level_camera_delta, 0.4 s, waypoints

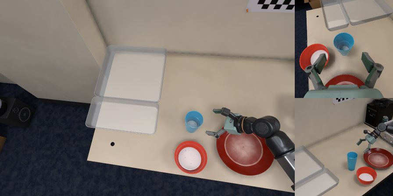R 186 879 266, -69 66 30, 40 0 92, 96. Base. Camera 1069, -10 91 41, 99 11 0

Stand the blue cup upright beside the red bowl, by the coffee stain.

R510480495500500500500 B500500500
